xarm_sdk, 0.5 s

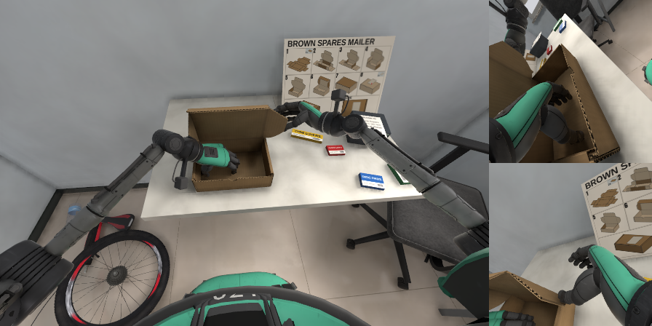R 582 -162 131, 12 88 -46, 99 -13 1, 65, tips 14 9 124, 21 90 126, 4 89 125, -12 89 122, -28 91 108. L 468 38 18, 18 0 -98, -10 99 -2, 72, tips 14 -2 124, 21 -89 126, 4 -89 125, -13 -90 122, -27 -90 109. Base. Head -5 48. Camera 117 -8 536, 59 -6 -80, -9 -100 1
right.set_servo_cartesian([582.0, -162.3, 131.0, 179.1, -62.8, 83.0])
right.set_gripper_position(579)
right.move_thumb(14.2, 9.0, 124.4)
right.move_index(21.4, 89.6, 125.8)
right.move_middle(4.3, 89.3, 125.3)
right.move_ring(-12.1, 89.5, 121.5)
right.move_little(-27.6, 91.4, 108.5)
left.set_servo_cartesian([468.4, 37.9, 17.6, -178.7, 10.4, -173.8])
left.set_gripper_position(633)
left.move_thumb(14.2, -2.3, 124.1)
left.move_index(20.5, -88.9, 125.6)
left.move_middle(4.1, -88.8, 125.0)
left.move_ring(-12.6, -89.5, 121.9)
left.move_little(-27.4, -90.1, 108.9)
base.move(0.0, 0.0, 0.0)
head.move(-5.0, 47.9)

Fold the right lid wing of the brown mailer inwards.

right.set_servo_cartesian([560.3, -125.4, 129.3, 179.5, -63.2, 82.8])
right.set_gripper_position(671)
right.move_thumb(15.6, -0.8, 124.1)
right.move_middle(4.3, 88.7, 125.4)
right.move_ring(-12.1, 89.6, 121.5)
right.move_little(-27.7, 91.5, 108.5)
left.set_servo_cartesian([468.5, 40.3, 6.0, -178.5, 10.0, -173.8])
left.set_gripper_position(501)
left.move_thumb(15.1, -7.1, 124.7)
left.move_index(21.0, -87.9, 125.4)
left.move_middle(4.1, -88.6, 125.0)
left.move_ring(-12.6, -90.4, 121.7)
left.move_little(-27.3, -90.9, 108.4)
